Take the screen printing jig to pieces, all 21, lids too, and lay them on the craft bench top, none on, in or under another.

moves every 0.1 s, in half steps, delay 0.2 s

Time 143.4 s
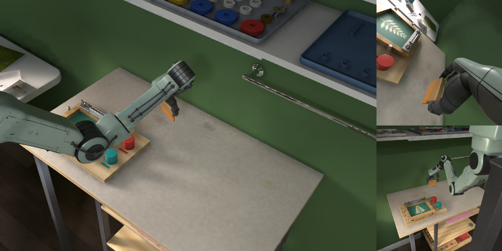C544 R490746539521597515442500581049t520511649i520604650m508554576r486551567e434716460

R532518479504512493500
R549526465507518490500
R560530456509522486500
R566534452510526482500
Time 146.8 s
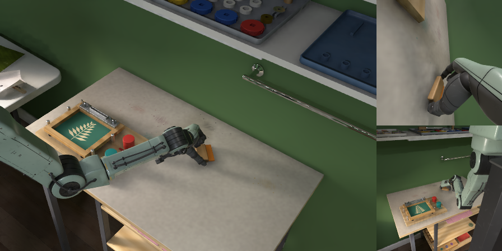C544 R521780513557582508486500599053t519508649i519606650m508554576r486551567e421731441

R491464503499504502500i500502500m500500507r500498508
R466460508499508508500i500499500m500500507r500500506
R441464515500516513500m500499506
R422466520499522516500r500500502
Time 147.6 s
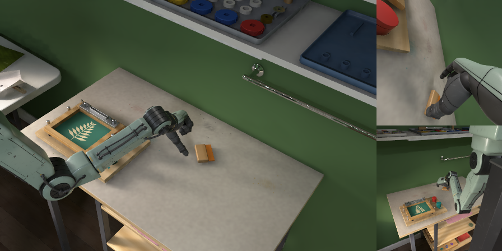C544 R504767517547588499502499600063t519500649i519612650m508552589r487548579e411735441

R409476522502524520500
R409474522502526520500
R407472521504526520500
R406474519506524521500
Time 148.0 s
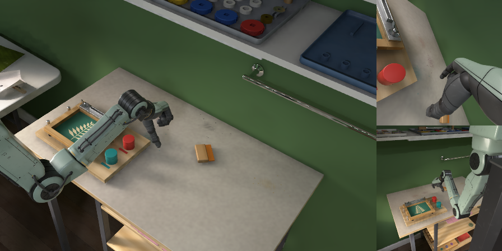C544 R480761522531595492523500597063t519500649i519612650m508552589r487549580e401738441

R407478517506524521500
R409482517507526519500
R410484518507524519500
R410488518509524519500
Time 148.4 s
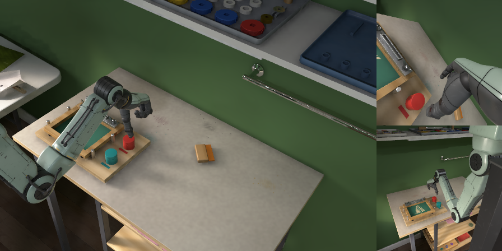C544 R461756525517598492540500592063t519500649i519612650m508552589r487549580e396739441

R415492517509522518500
R438504512507516513500
R460518506504510508500
R482520505503506505500
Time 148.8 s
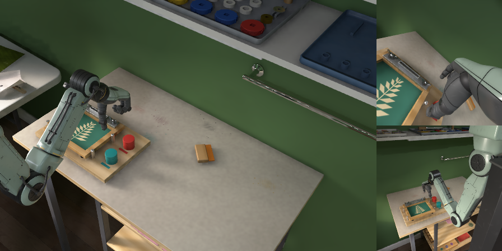C544 R441753529503600497556501583063t519500649i519612650m508552589r487549580e390740439

R494516505
R501510503
hold
hold
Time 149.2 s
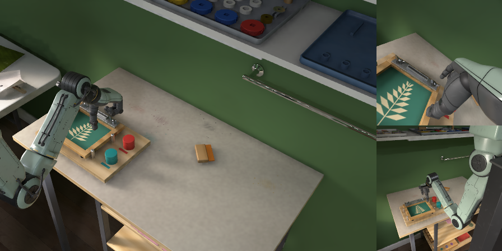C544 R435757530499600499561501579063t519500649i519612650m508552589r487549580e387741437

hold
R503516499
R503530499
R494532506
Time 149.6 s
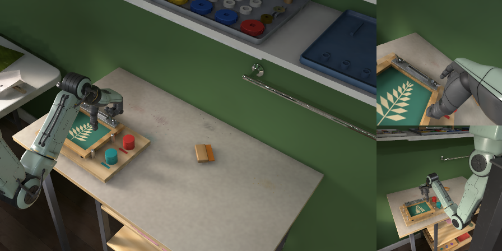C544 R436758530499600499561501580063t519500649i519612650m508552589r487549580e387741437

R479526512500498500500
R461516504
R450506486
R467500460
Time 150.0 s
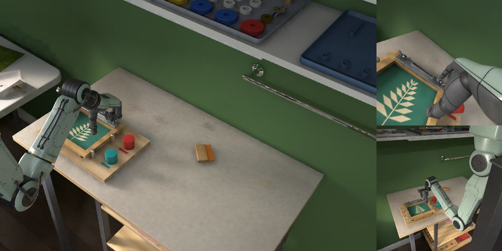C544 R431765532499600498560502580063t519500649i519612650m508552589r487549580e385742434

R495498442
R530498453
R555498480i499495500
R555500518i498498500
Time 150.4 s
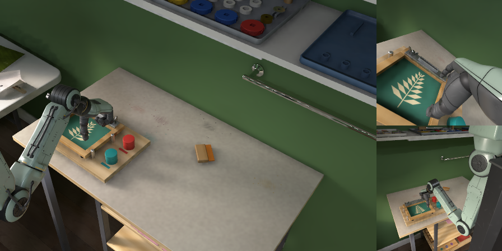C544 R428765523499600499560501580064t519500649i521615650m508552589r487549580e381743426

R537502549
R499502556i498504499
R465500544i499505499
R447498508
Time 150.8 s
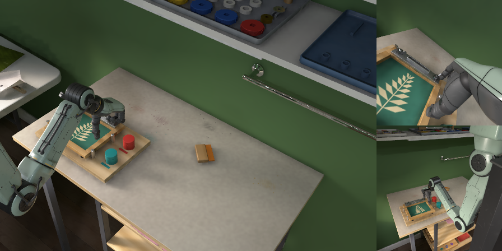C544 R437765528499600499560502580061t519500649i519608650m508552589r487549580e385742432

R448498473i501502500
R474498450
R510498442i502496501
R541500463i500494501
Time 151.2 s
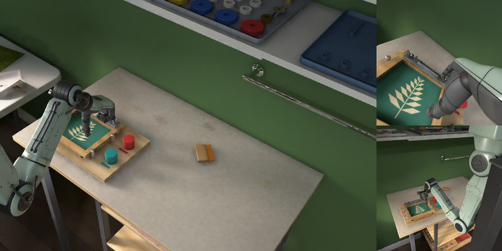C544 R427764528500600499560501580066t519500649i518618649m508552589r487549580e383742431

R561500492i497495501
R550500528i497498500
R523500553
R484500551i498504499
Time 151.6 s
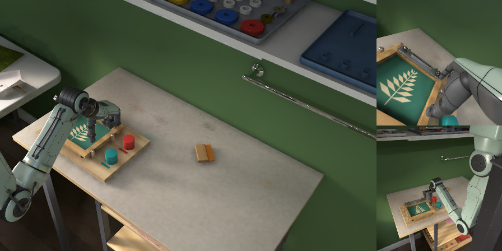C544 R435764523499600499559501580061t519500649i520608651m508552589r487549580e383742427

R452498533
R445498495i501504500
R456498461i502502500
R490498444i502498501
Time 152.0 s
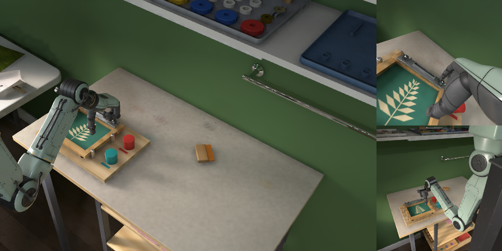C544 R431764532499600499560502580064t519500649i517613649m508552589r487549580e385742434

R525498447i501495501
R552500476i498493501
R560500510i497496500
R539500542
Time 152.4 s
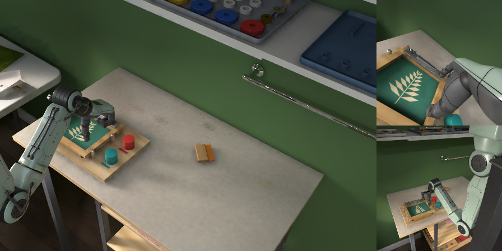C544 R430764522499600499559501581063t519500649i522612650m508552589r487549580e381743426

R507502557i498503499
R467500544
R444498518i500504499
R448498479i501503500
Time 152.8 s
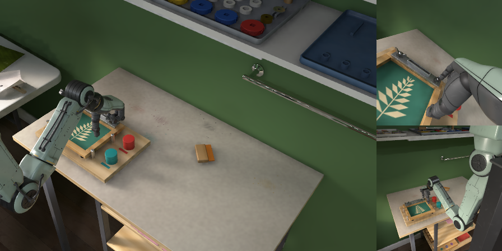C544 R436764530499600498560502580062t519500649i518609650m508552589r487549580e386742434

R470498450500500500500
R506500447i502496501
R538502460i500493501
R556502488i497492501
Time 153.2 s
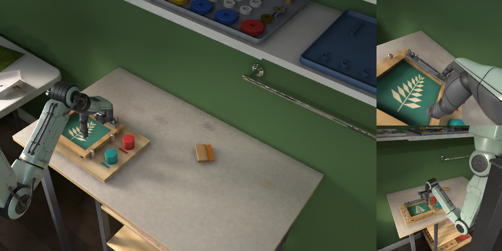C544 R427763525500600499560501580066t519500649i521619649m508552589r487549580e382742429

R554500521i497497500
R525498548i497501500
R488500557i497504499
R457500537i499506499
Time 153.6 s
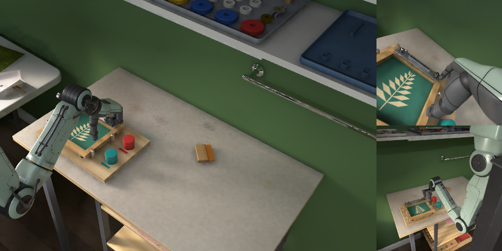C544 R436763525499600499560502580060t519500649i520607651m508552589r487549580e384742430

R442500505
R455498469i502502500
R481498446
R517500453i502498501
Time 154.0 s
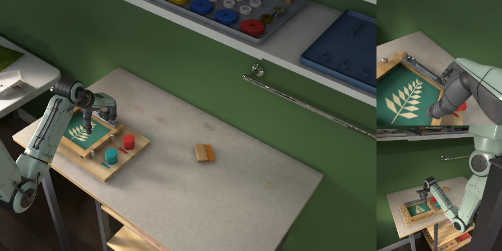C544 R428764530500600498561502580065t520500649i517615649m508552589r487549580e384742433

R544502472
R535502490
R513500500
hold
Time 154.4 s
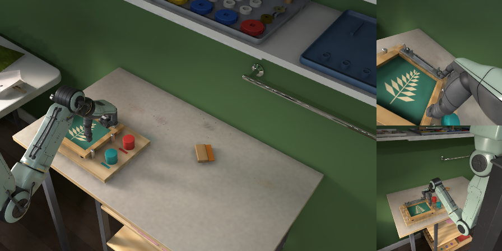C544 R432763521499600499560501580063t519500649i520613650m508552589r487549580e382743427

hold
hold
hold
R497488501t500504500i500497500
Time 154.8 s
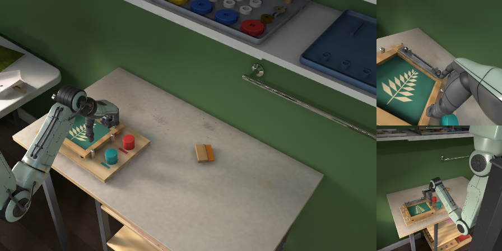C544 R433763522499600498560502580063t520500649i520612650m508552589r487549580e382743427

R494474500t500508500i500494500
R501472511t500510500i500491500
R513478525t500509496i500490496
R527492546505500497500t501510489i500490490
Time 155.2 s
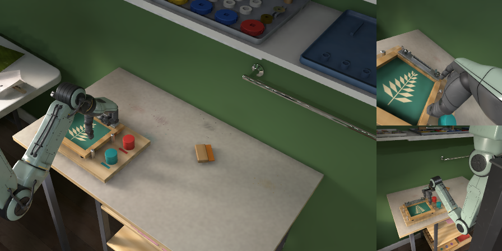C544 R432759523500600499560501580053t520507649i520606650m508552589r487549580e383742429

R535506561508500494500t501510484i501491485
R532522558506500495500i502492485
R525536546t501506491i502491491
R515542526t501508495i501491496
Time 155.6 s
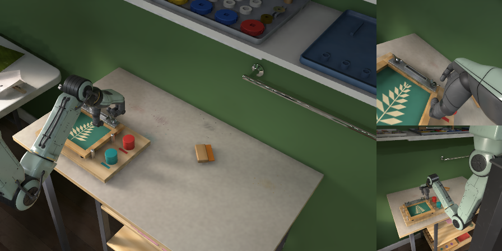C544 R439760534502600502560498580032t521520633i521591634m508552589r487549580e388741438

R506540508t501510497i501490499
R501530498t501508499i501495500
R499518497t500505500i500496500
R498508499t500501500i500498500
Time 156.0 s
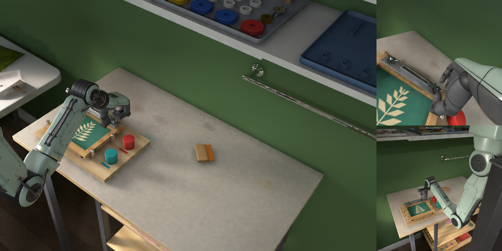C544 R441768538502600502560497580018t522529629i523581630m508552589r487549580e388741438

hold
Rt501500500
R500500500t500501499i500497499r500500499
Rt500501500i500498500r500499500
R500502500t500504500i501495500r500500501
